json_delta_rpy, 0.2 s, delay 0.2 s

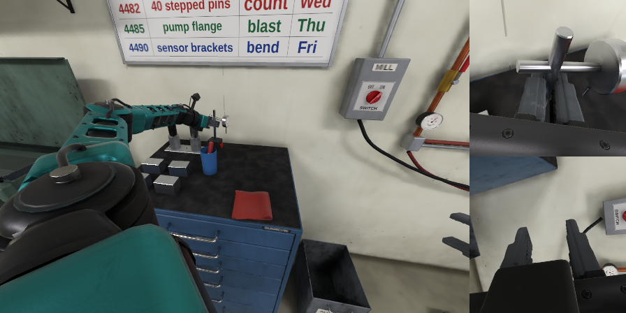R 568 3 173, 33 89 -32, 24 25 94, 42. L 469 772 176, 88 21 -42, 23 -97 -1, 12. Camera 93 76 468, 49 70 -52, 82 -57 0

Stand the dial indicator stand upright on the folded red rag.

{"left": {"position": {"x": 8.3, "y": -39.7, "z": 5.9}, "rotation": {"roll": 0.0, "pitch": 0.1, "yaw": -6.4}, "grip": 0.00}}
